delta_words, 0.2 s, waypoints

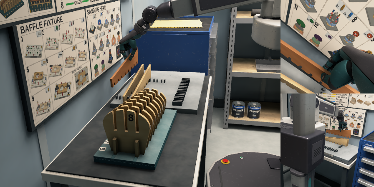R -71 352 1388, 0 100 0, -97 0 26, 4, tips 16 38 121, 22 57 122, 6 56 123, -8 28 65, -17 31 56. Base. Camera 518, -1 36 93, 100 4 0

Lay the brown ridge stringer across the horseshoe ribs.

R left 1 up 14 tipaway 0 close 4t502520492i499492498m500489494r500500499l501499501 B500500500
